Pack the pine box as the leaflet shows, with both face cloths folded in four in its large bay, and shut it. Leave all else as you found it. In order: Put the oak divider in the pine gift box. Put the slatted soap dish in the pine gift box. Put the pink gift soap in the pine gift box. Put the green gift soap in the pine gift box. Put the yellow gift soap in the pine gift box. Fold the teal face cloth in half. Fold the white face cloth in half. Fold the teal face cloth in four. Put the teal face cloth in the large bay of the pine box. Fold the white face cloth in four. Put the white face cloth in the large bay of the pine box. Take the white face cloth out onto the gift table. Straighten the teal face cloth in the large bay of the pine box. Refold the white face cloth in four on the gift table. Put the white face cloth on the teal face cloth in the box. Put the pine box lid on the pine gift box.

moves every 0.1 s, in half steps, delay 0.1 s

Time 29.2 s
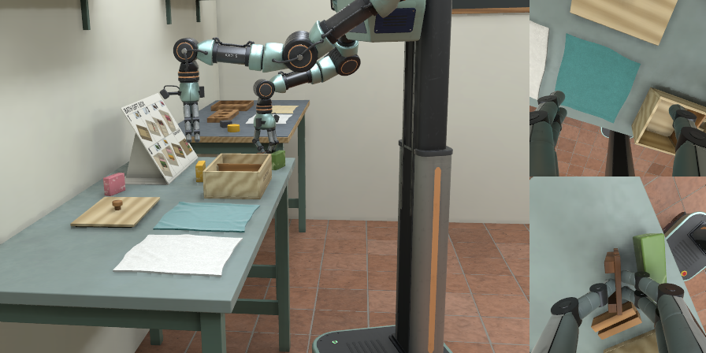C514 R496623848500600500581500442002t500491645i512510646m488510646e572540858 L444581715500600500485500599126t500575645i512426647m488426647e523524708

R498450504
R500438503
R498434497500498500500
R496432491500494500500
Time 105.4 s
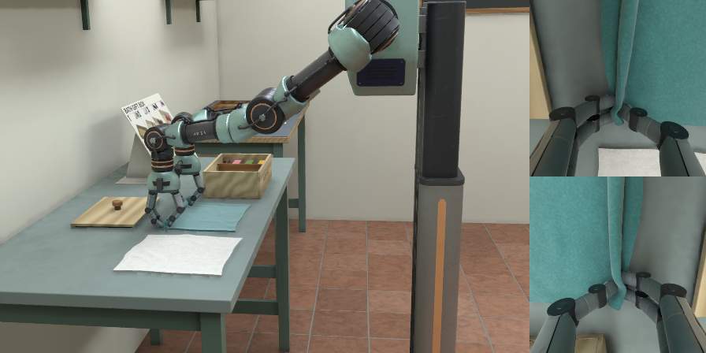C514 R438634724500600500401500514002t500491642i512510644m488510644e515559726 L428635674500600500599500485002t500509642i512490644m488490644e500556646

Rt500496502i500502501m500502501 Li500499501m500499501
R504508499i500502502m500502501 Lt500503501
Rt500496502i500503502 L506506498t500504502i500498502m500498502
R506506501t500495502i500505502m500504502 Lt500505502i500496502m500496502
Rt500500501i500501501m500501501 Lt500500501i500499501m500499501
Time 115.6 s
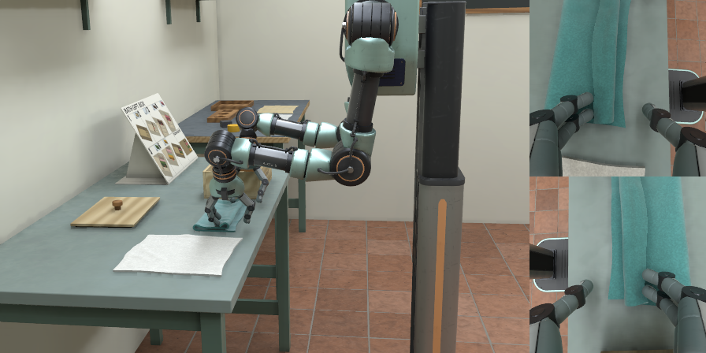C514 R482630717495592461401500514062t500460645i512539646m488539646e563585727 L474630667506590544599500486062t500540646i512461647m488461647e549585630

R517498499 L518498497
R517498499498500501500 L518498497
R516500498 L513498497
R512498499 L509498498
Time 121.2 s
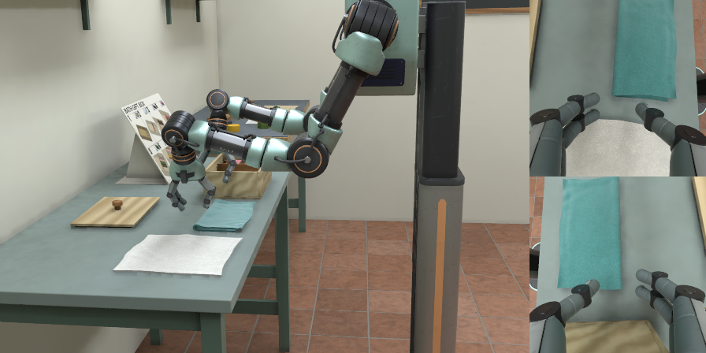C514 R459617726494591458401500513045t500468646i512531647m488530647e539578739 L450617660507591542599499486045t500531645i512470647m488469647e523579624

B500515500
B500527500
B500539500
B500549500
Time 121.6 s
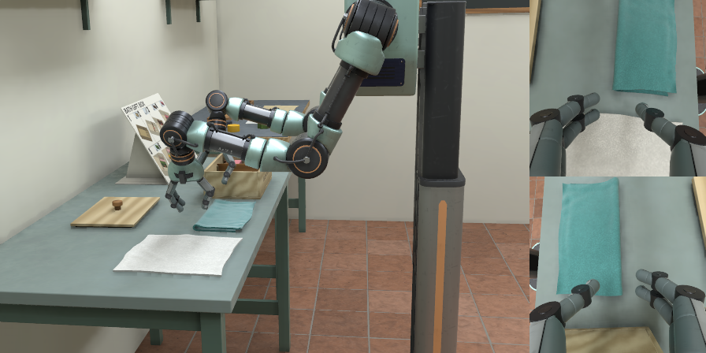C514 R458617722494590458401500514045t500468646i512531647m488530647e539578733 L449617656506591541599499486045t500531645i512470647m488469647e522579618

B500555500
B500561499
B500564499
B500565499
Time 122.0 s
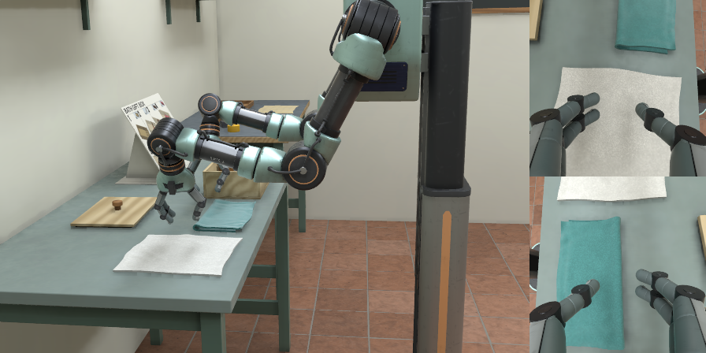C514 R454617697494591458401500514045t500468646i512531647m488530647e535578710 L445618631507591542599499486045t500531645i512470647m488469647e519579595

B500563500
B500558500
B500551500
B500542500
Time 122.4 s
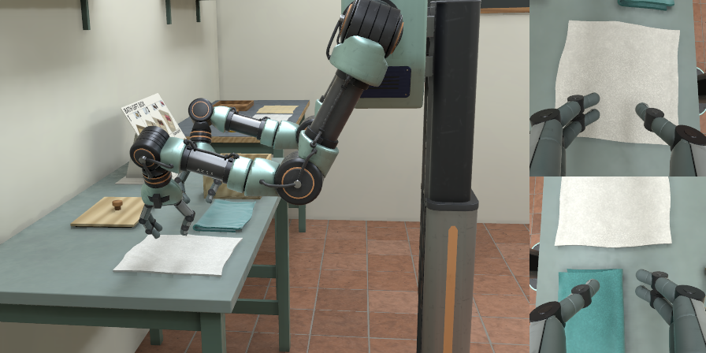C514 R450617670494591458401500514045t500468646i512531647m488530647e531578683 L441618604507590542599499486045t500531645i512470647m488469647e515579568

B500530500
B500519500
B500508500
hold
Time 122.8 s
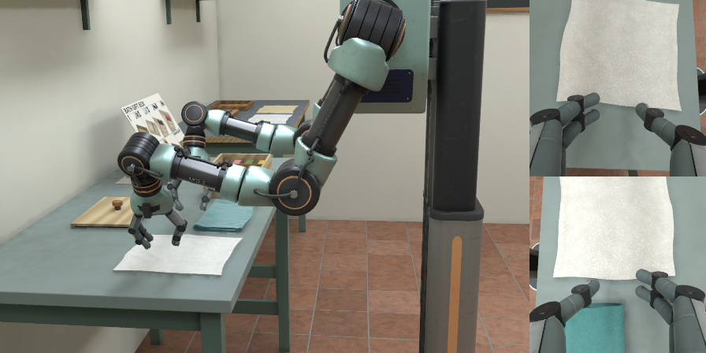C514 R448617655494591459401500514045t500468646i512531647m488530647e529578669 L439618590507590542599499486045t500531645i512470647m488469647e513579554

hold
hold
hold
hold
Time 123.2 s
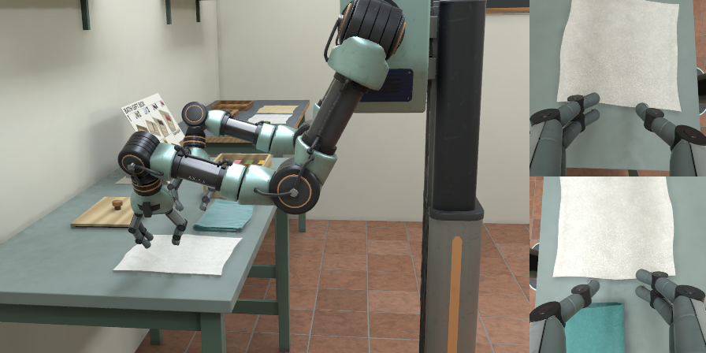C514 R448617656494591458401500514045t500468646i512531647m488530647e529578669 L439617591507591542599499486045t500531645i512470647m488469647e512579554

R494498495503500500500 L495498504498500501500
R487498493507500500500 L488496511494500502500
R479500489510500500500 L479498516491500502500
R473502485512500499500 L472500519488500501500
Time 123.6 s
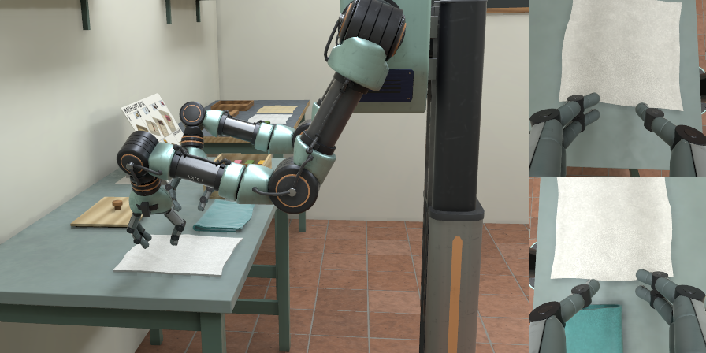C514 R447617655494592460401500514045t500468646i512531647m488530647e527577667 L438617591506591540599500486045t500531645i512470647m488469647e511578555

R468502484514500499500 L469502519487500503500
R468502484516500498500 L467502520485500504500
R469502486516500498500 L468502517482500503500
R470502487516500498500 L470502513482500503500
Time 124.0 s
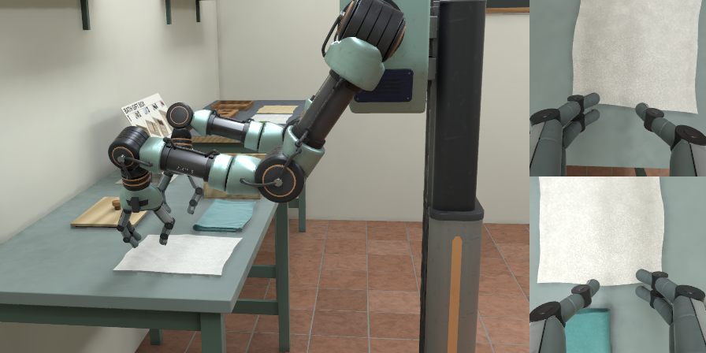C514 R440618652496595470401500514045t500468646i512531647m488530647e521573661 L431619595505595531599499486045t500531645i512470647m488469647e505574562

R471506492517500499500 L471504512485500504500
R471510492517500499500 L471508512485500504500
R472512493516500498500 L471510512482500503500
R472514493516500498500 L471514512482500503500
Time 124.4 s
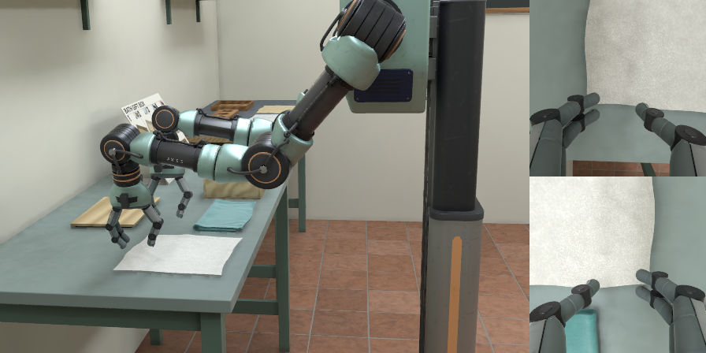C514 R433620650497598482401500514045t500468646i512531647m488530647e514568656 L423620597503598520599499486045t500531645i512470647m488469647e499568568

R476518495517502499500 L476518511484500505500
R480520493517500499500 L480522510484500505500
R489526496514500499500 L490526507485500504500
R498530497512500499500 L498528504488500501500
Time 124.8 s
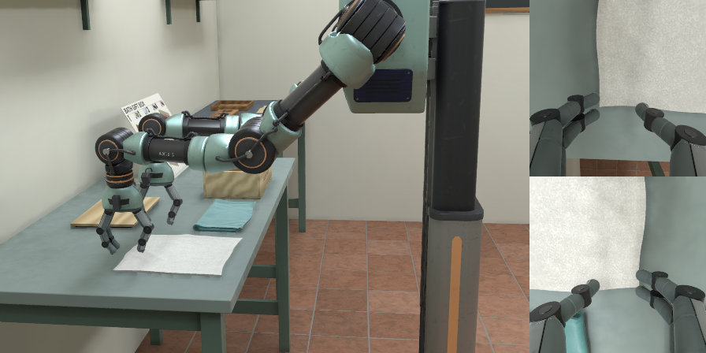C514 R427624649499600494401500514045t500468646i512531647m488530647e507562654 L417625600501600507599500485045t500531645i512470647m488469647e493561572

R503526498507500500500 L501524502493500500500
R503514500504500502500 L503514500497500502500
R503506500 L504506499
hold
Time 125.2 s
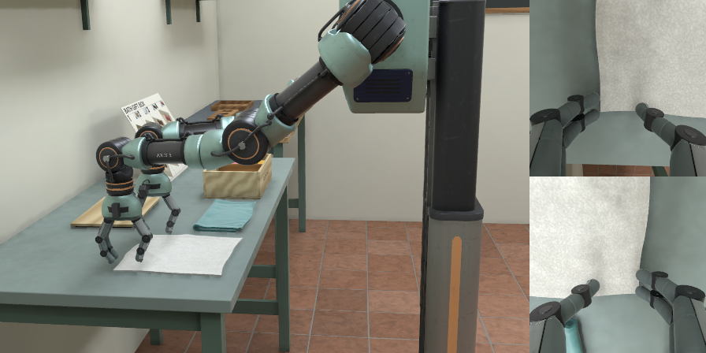C514 R426630649500600500401500514045t500468646i512531647m488530647e505559653 L417630600500600501599500485045t500531645i512470647m488469647e491558574

hold
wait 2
R504498502
hold
hold
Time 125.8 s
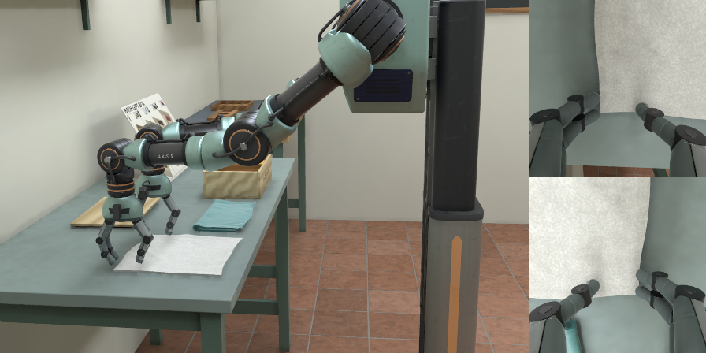C514 R426630649500600500401500514045t500468646i512531647m488530647e505559653 L417631600500600501599500485045t500531645i512470647m488469647e491558574

hold
R506502501 L504502499
R508510501 L510510500
R508512501 L510512500
R506510501 L507508500
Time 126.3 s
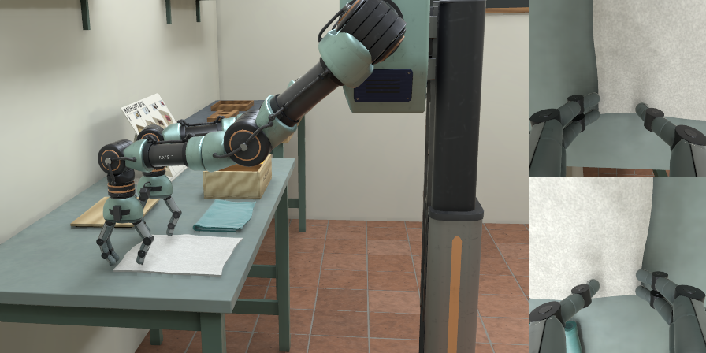C514 R427632649500600500401500514045t500468646i512531647m488530647e506560653 L417632600500600501599500486045t500531645i512470647m488469647e492559574

R503506500 L504504499
R502504499 L504504499
R503504500 L503504500
R503504500 L503506500
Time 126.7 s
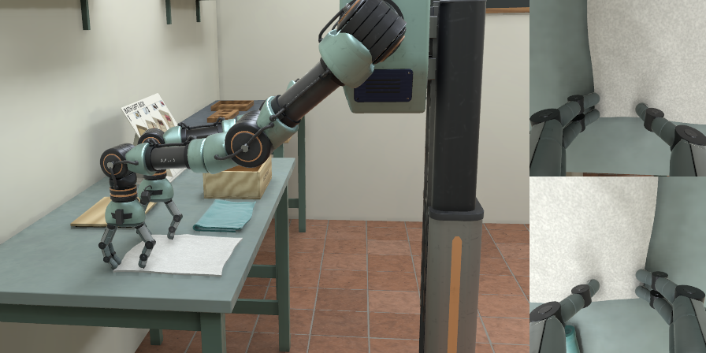C514 R427634649499600500401499514045t500468646i512530647m488530647e506560653 L418634600500600501599500485045t500531645i512469647m488469647e492559574

Rt500501499m500501500 L502506499
hold
R503504500
L504506499
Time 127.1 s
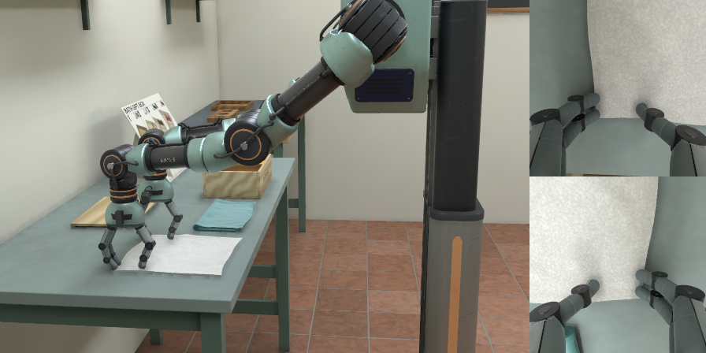C514 R427634649499600500401499514044t500469645i512530646m488530646e505559654 L418634600500600501599500485045t500532645i512470646m488470646e491558574

R503506500
L504504499
Rm500502501
Rt500501501 Lm500500501
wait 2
Li500499501
Rt500504499i500498500m500498500 Lt500496499i500502500m500503499
Rt500511498i500493499m500493499 Lt500489497i500508498m500509498
R504504499t500517495i500488497m500488497 Lt500481495i500514497m500515497
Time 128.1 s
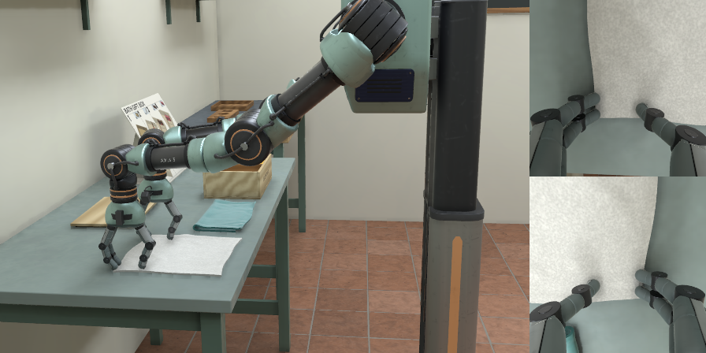C514 R427634649499600500401499514044t500469646i512530646m488529646e505559654 L418634600499600501599501485044t500531645i512470647m488470647e491558574

Rt500515495i500488497m500488497 L504506499t500483495i500514497m500514497
R506504498t500513496i500488498m500488498 Lt500486496i500513497m500513497
R504502499t500504500i500494500m500494500 Lt500494499i500507499m500507499
R504502499t500499502i500498501m500498501 Lt500500502i500502501m500502501
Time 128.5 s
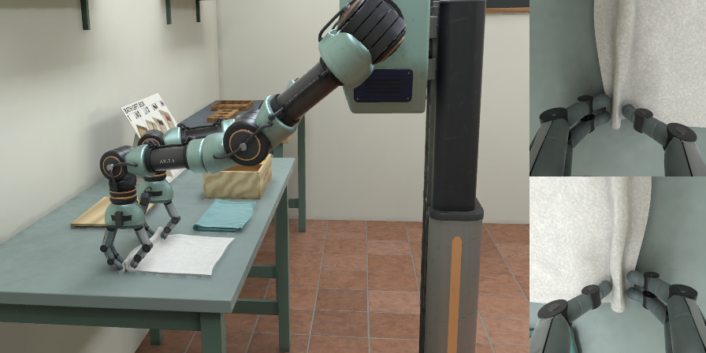C514 R427634649499600500401499514014t500486641i512518643m488517644e505559654 L417635600500600501599500485011t500512640i512484643m488485643e491558574

Rt500497503i500501502m500501502 L504502499t500504503i500499502m500499502
R506504501t500497503 Lt500505503i500498502m500498502
Rt500497502i500502502m500502502 L504504499t500504503i500497502m500497502
Lt500504502i500497502m500497502
